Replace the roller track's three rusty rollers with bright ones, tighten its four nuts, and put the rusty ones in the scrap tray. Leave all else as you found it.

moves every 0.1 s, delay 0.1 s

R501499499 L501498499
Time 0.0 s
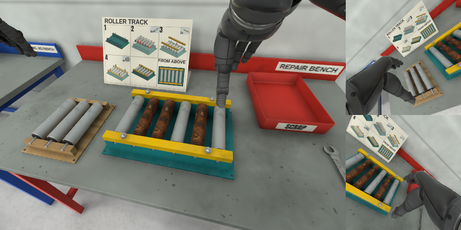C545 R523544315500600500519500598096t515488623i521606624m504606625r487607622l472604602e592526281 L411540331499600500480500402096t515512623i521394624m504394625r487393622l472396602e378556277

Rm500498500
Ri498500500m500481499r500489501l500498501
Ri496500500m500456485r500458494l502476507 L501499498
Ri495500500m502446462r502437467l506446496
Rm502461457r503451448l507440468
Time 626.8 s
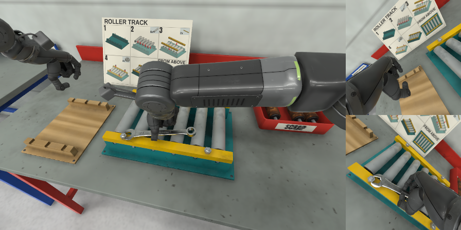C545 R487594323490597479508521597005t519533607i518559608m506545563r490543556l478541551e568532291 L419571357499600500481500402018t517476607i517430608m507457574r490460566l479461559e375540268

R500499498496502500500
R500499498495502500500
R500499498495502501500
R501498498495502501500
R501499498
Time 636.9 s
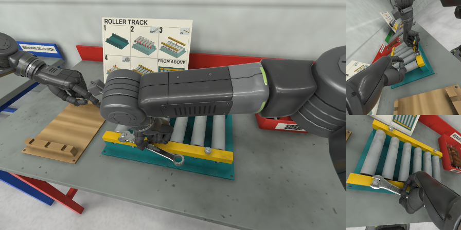C545 R481594313478595480552529580000t518541603i519557608m506545563r490543556l478541551e558535292 L430582342524597498403524507000t532422595i529390621m505460564r490462559l478463555e377545274

L511504492501507499500
L515506491
L516506491
L516506492
L516507492
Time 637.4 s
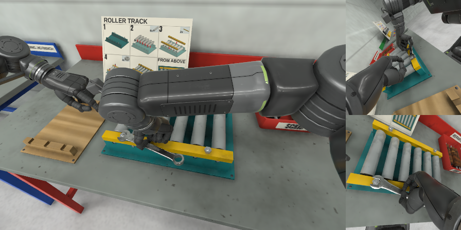C545 R481594313478595480552529580000t518541603i519557608m506545563r490543556l478541551e558535292 L435584339525597496405525519000t532422595i529390621m505460564r490462559l478463555e378545276

L516507492
L516506491e499499499
L516506491
L516506491
L514506492
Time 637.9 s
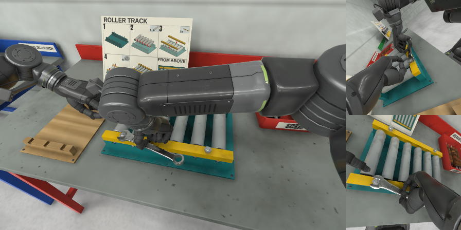C545 R481594313478595480552529580000t518541603i519557608m506545563r490543556l478541551e558535292 L443588335525597496405525519000t532422595i529390621m505460564r490462559l478463555e377546275

L510505494
L507504496
L506504497
L506504497
L506505497
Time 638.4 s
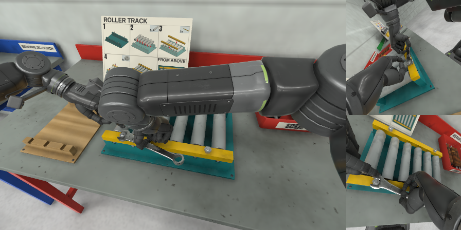C545 R481594313478595480552529580000t518541603i519557608m506545563r490543556l478541551e558534292 L448591333525597496405526519000t532422595i529390621m505460564r490462559l478463555e377546275

L505504497
hold
hold
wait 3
L501500498
L502502498
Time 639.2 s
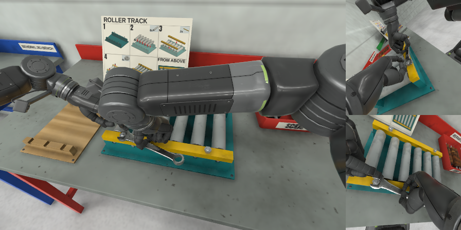C545 R481594313478595480552529580000t518541603i519557608m506545563r490543556l478541551e558534292 L450593332525597496405526519000t532422595i529390621m505460564r490462559l478463555e378547276

L501502498
hold
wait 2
L501499499
L501500499
L501501499
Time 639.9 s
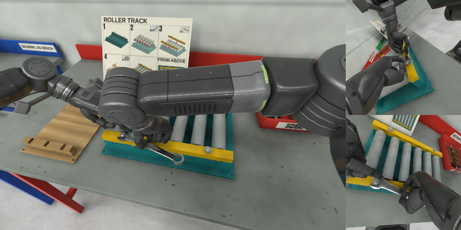C545 R481594313478595480552529580000t518541603i519557608m506545563r490543556l478541551e558534292 L450594332525597496405526519000t532422595i529390621m505460564r490462559l478463555e378547276

L501502499
L501502499
L500502498
L500502498
hold
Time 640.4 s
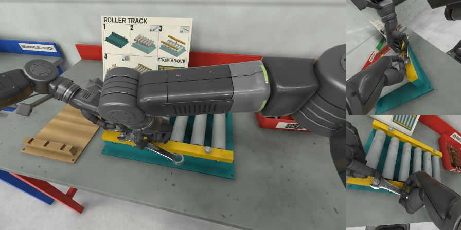C545 R481594313478595480552529580000t518541603i519557608m506545563r490543556l478541551e558534292 L450596332526597496405526519000t532422595i529389621m505460564r490462559l478463555e378547276

Li500502501
L501501499
Li500503501
hold
Li500504502
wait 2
Rt500499501i500495497m500500501
Rt500493503i500502499m500499505r500498504l500499501
Rt499488504i498509500m500499509r500496506l501498506
Rt499487504i498511500m500501507r500499505l501498507 Li500504501
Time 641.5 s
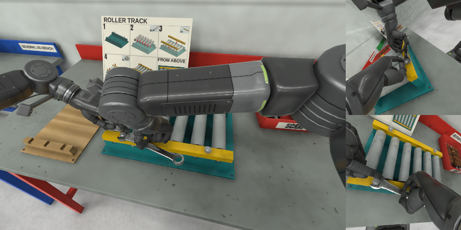C545 R481594313478595480552529580000t518539603i519558608m506544565r490542557l478541551e558535292 L450596332526596496405527518000t532422595i529389621m505460564r490462559l478463555e378548276

Rt499490503i498509500m500500506r500500503
R501499499t500495500i500504500r500500502l500500503 L501501499i500504501
Rr500500502
Rr500500502
Ri500499500r500500502 L500501498
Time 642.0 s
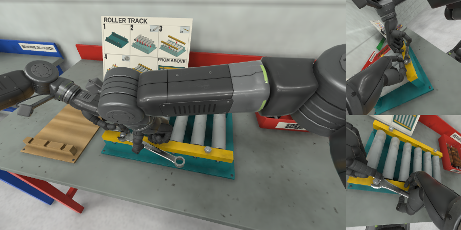C545 R481594313478595480552529580016t517525607i517569608m506544574r490541564l478539559e557535292 L451596332526596496405526518000t532422595i529390621m505460564r490462559l478463555e378548276

hold
Rr500500501 L501502499
Li500505502
hold
R501496499 Li500505502
R500491499
R502488498502500499500
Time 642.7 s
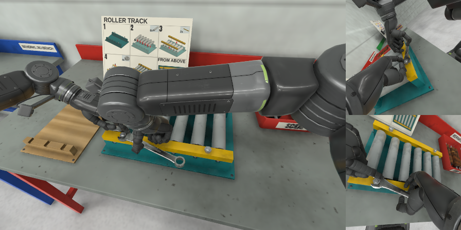C545 R481593313478595480552529580016t517525606i517568608m506544574r490540566l478539559e558534292 L451597332526596496405527518000t532422595i529389621m505460564r490462559l478463555e378548276

R506489495505498496500 L500501498
R509490493507497493500 Li499506502
R510491492508497492500
R510492492508497493500
R510492492507496493500 L501502499
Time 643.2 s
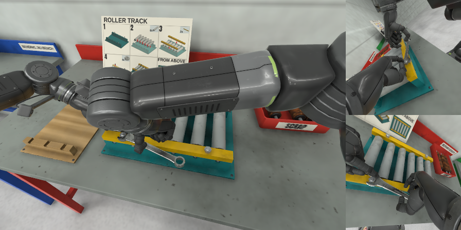C545 R484588311487599489551516585016t517525606i517568608m506544574r490540566l479539559e557529290 L450596332526596496405527518000t532422595i529390621m505460564r490462559l478463555e378548276

R510491493507496492500
R509491493507496492500
R507493494506498494500
R504497496503499497500
hold
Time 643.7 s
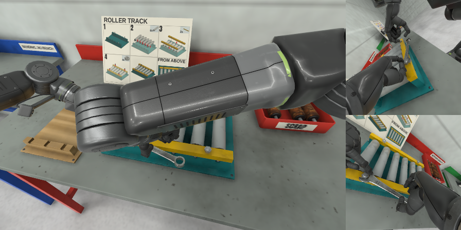C545 R489585308499600500547500588016t517525606i517568608m506544574r490540566l479539559e556523288 L451597332527596496405527518000t532422595i529390621m505460564r490462559l478463555e378548276

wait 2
Rt500500501i500502502m500500501
Rt500494509i499509511m499501512
Rt500481517i501523517m498514535
Rt501471515i504529513m499537546
Rt499471506i507524504m501557535
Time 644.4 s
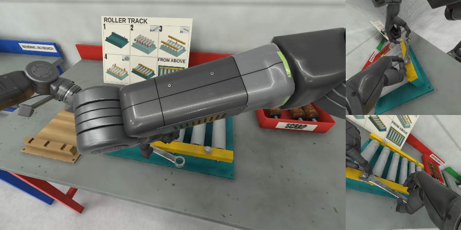C545 R489585308500600500547500588031t518517617i516581621m505545591r490540566l479539559e556523288 L451597332527596496405527518000t532422595i529390621m505460564r490462559l478463555e378548276

Rt498482500m502545515
Ri503505498m501527501 Li499506503
Rt498497499i501502499
Rm500504499
Li500504502
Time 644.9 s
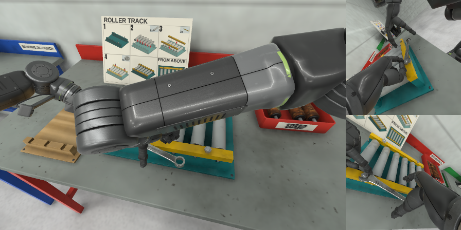C545 R489585308500600500547500588096t516488623i523603625m506606625r490540566l479539559e556523288 L451596332527596496406527518000t532422595i529390622m505460564r490462559l478463555e378548276

hold
Li500506502
Rt500508502i501500500m500497500 L501501498i499506501
Rt500514502i500494500m500491500 Li499505501
Rt500516501i500491500m500488500 L500502499
Rt500511500i500492499m500488500 L500502499i500506501
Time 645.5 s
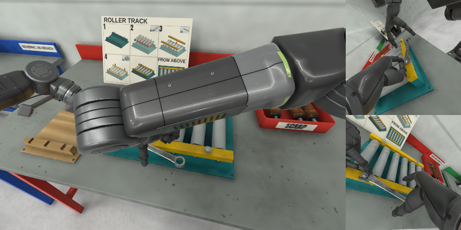C545 R489585308500600500547500588091t515495624i524599626m506602625r490540566l479539559e556523288 L451596332527596495405527519000t532422595i529390622m505460564r490462559l478463555e378548276

Rt500510499i500492499m500488500
Rt500512500i500490500m500488500
Rt500513500i500488500m500488500 Li499507502
Rt500511500i500488500m500488500 Li499506502
Rt500509500i500488500m500488500
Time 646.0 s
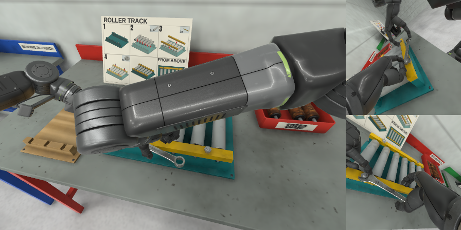C545 R489585308500600500547500588056t515513624i523584626m506584625r490540566l479539559e556523288 L451597332526596496405527518000t532422595i529390621m505460564r490462559l478463555e378548276

Rt500508500i500488500m500489500
Rt501503499i500497499m500498499 Li500506503
Rt500499500i500498500m500499500
Rt500499500 L500502499i499507503
Rt500507499i500495499m500495499r500500499l500500499
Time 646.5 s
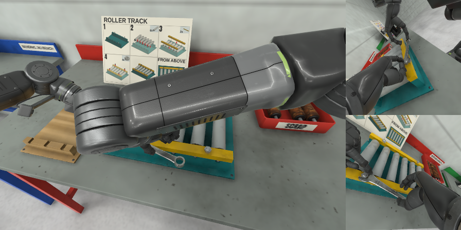C545 R489585308500600500547500588030t515525624i523569625m506570625r490540566l479539559e556523288 L451597332526596496405527518000t532422595i529390621m505460564r490462559l478463555e378548276

Rt500501500i500498500m500498500r500500501l501500500
Rt500502500i500498500m500499500r500500501
Rt501509498i499495499m500496499r500500498l500500499
Rt500501500i500499500m500499500r500500499l500500501 Li500507502
Rt500506498i500497499m500497499r500500499l500500499
